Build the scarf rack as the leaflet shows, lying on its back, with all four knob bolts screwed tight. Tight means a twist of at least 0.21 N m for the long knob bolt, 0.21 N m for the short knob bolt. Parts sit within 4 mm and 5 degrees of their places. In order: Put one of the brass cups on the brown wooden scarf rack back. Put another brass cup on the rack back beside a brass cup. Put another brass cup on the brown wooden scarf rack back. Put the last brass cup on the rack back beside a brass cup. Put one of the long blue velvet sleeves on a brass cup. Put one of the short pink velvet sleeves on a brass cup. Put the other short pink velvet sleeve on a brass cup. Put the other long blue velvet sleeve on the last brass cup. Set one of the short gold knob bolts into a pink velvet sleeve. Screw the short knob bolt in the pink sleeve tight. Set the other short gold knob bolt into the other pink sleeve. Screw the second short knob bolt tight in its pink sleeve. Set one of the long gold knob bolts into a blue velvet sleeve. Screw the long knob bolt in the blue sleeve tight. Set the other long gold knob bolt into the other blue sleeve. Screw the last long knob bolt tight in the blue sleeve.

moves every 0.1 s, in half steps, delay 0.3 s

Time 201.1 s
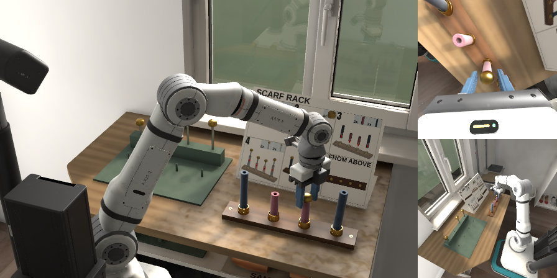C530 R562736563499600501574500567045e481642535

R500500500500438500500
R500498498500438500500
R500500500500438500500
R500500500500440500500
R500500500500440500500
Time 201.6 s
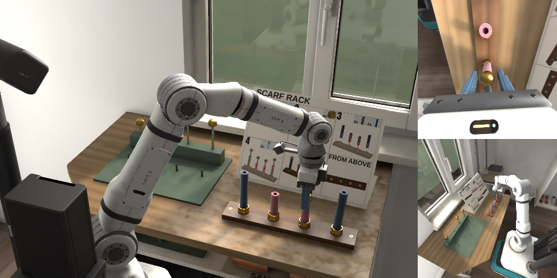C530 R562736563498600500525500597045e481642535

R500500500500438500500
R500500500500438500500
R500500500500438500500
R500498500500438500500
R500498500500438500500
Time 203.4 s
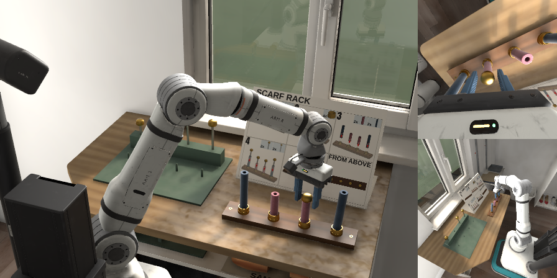C530 R562736563499600499425500566041e481642535

R500498500500500500495
hold
R500500500500500500495
hold
R500500500
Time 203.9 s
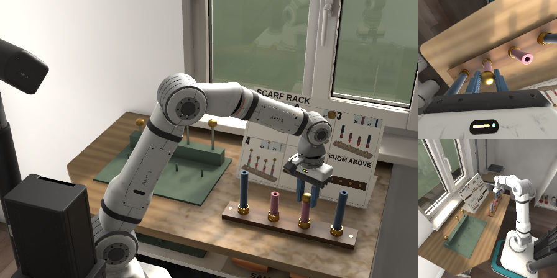C530 R562735563499600499425500566031e481642535

hold
R500500500500500500495
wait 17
R500500500500516500500
R500500500500546500500
R500500500500570500500
R500500500500580500500
R500500500500580500500
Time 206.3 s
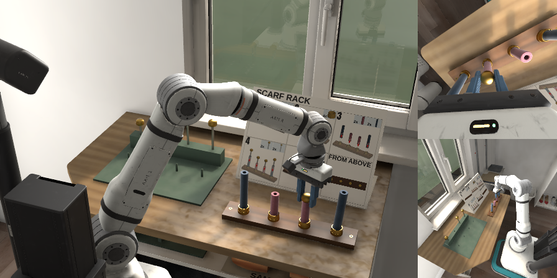C530 R562735563499600499436500577029e481642535

R500500500500580500500
R500500500500580500500
R500500500500580500500
R500500500500580500500
R500500500500580500500
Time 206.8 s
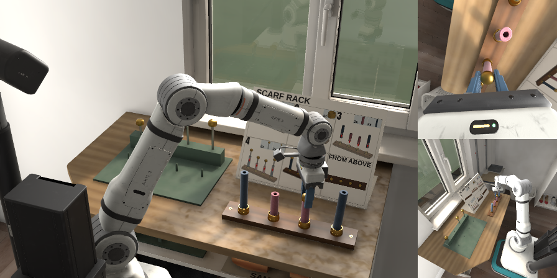C530 R562735563498600500505500600029e481642535

R500500500500580500500
R500500500500580500500
R500500500500580500500
R500500500500580500500
R500500500500578500500
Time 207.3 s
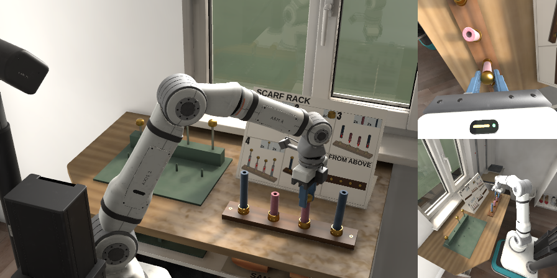C530 R562735563499600501572500569029e481642535

R500500500500578500500
R500500500500580502500
R500500500500580502500
R500500500500580500500
R500500500498580500500
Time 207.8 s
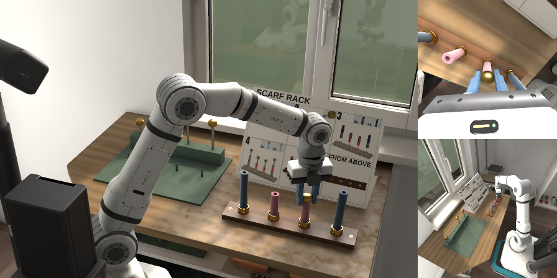C530 R562736563500600502600500510029e481642535

R500500500498580500500
R500500500500564500500
R500500500500534500500
hold
hold
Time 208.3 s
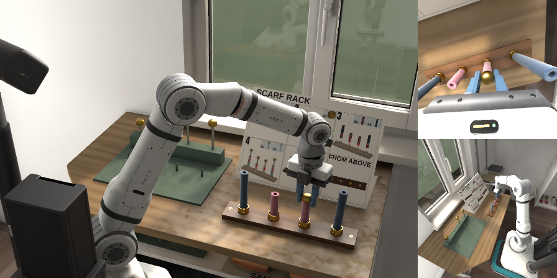C530 R563736563500600501580500440029e481642535

R500500500500500500516
hold
hold
hold
hold
hold
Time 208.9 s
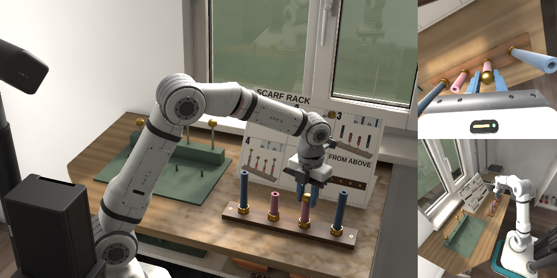C530 R563736563500600501575500433035e481642535

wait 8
R500500500500500500495
hold
hold
hold
R500500500500500500495
hold
R500500500500500500495
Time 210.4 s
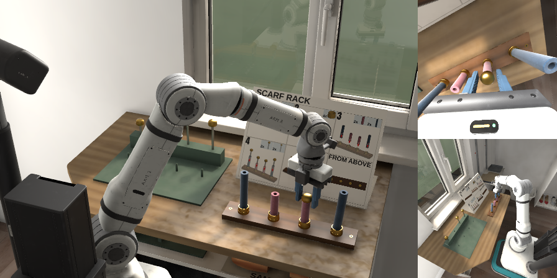C530 R563736563500600501575500434040e481642535

hold
R500500500500500500495
hold
R500498500500500500495
hold
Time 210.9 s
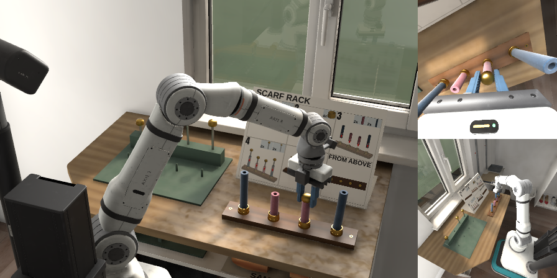C530 R563736563500600501575500434030e481642535

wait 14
R500500500500500500516
hold
hold
hold
hold
hold
hold
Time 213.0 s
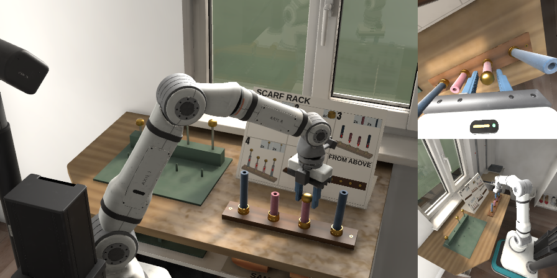C530 R563736563501600501575500433045e481642535

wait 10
R500500500500488500500
R500500500500464500500
R500498500500446500500
R500498500500438500500
R500500500500438498500
R500500500500438498500
